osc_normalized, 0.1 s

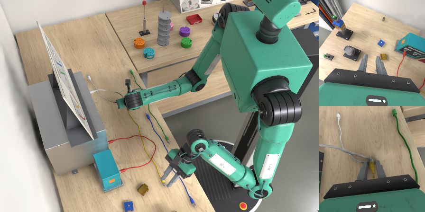R 569 -231 16, 17 -61 -77, -97 -26 -1, 25. L 451 311 175, 55 31 -78, 49 -87 0, 25. Base. Camera 611 824 1327, -13 -60 -79, -99 17 4

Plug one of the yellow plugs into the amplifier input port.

[0.002, 0.003, 0.004, -0.004, -0.002, 0.000, 1.00, 0.000, 0.000, 0.000, 0.000, 0.000, 0.000, 0.54, 0.000, 0.000, 0.000]
